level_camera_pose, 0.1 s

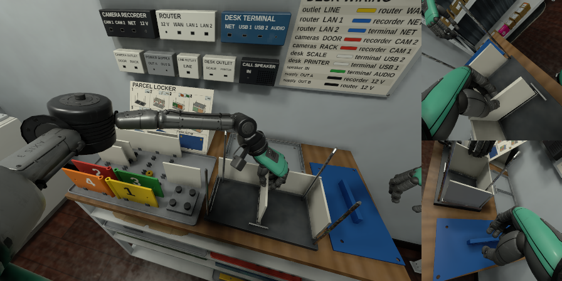R 500 422 227, 0 100 0, -70 0 71, 25, tips 15 27 124, 21 67 126, 4 67 125, -12 67 122, -27 70 109. L 168 458 308, 0 100 5, -93 -1 36, 1, tips 15 -39 125, 22 -56 126, 4 -55 125, -12 -53 121, -28 -51 109. Base. Head 15 40. Camera 614, -1 67 74, 100 1 0
R625606307500600500430500571025t500500500i500500500m500500500r500500500l500500500 L542614327500600505407499536001t500500500i500500500m500500500r500500500l500500500 B500500500 E500500

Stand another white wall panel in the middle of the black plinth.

R625605307500600500430500571024 L542615327500600505407499536000t499485495i499509497m500503499r500502499
